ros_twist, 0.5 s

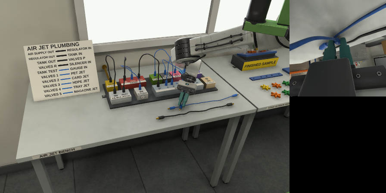R 688 -139 23, -3 68 -74, -100 -4 0, 13. Base. Camera 419 825 755, 37 -73 -57, -88 -47 2

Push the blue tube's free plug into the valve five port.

twist: {linear: {x: -0.048, y: -0.069, z: 0.108}, angular: {x: -0.49, y: -0.09, z: 0.53}}
gripper: {position: 0.000}
cmd_vel: {linear: {x: 0.000, y: 0.000}, angular: {z: 0.000}}
